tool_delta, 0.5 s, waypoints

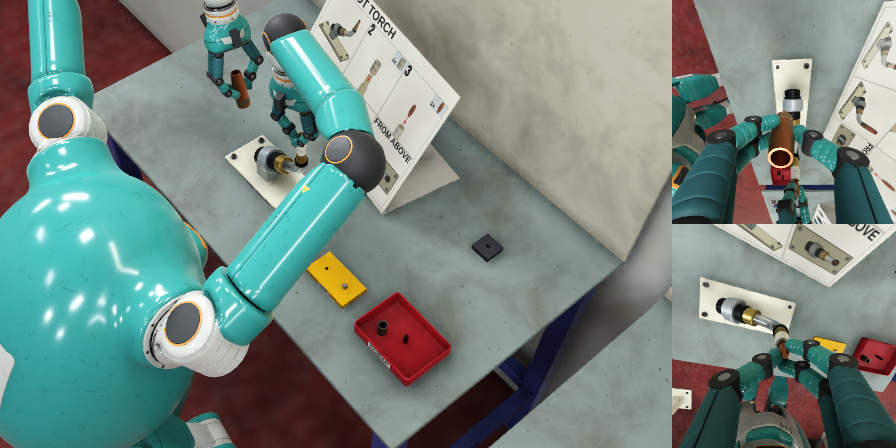R -43 1213 1069, 8 100 -5, 84 -9 -54, 0, tips 0 -9 145, 12 9 146, -12 0 144. L -158 1206 1189, 15 97 -21, 82 0 57, 13, tips 0 16 145, 12 -12 146, -12 -16 146. Base. Camera 2233, 2 81 58, 100 -2 0

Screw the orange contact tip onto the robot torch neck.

R500501501500500499503t500496500i500504500m500503500 L500500500500501500487t500471484i500521490m500531483 B500500500
